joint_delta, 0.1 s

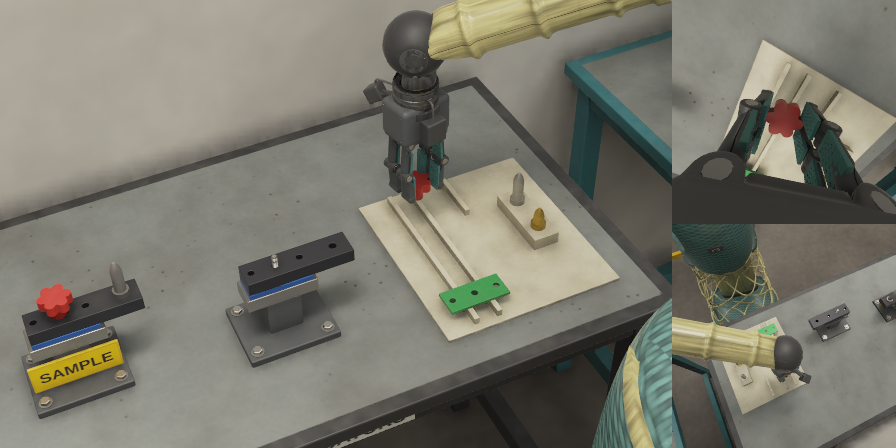R joints 117 11 62 91 -62 -69 49, 735 127 939, 0 0 -100, 33 -94 0, 37. Torso joints 560. Camera -453 502 1996, 72 -15 -68, -25 -97 -5

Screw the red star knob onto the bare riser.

R502483526498502482434463 T499
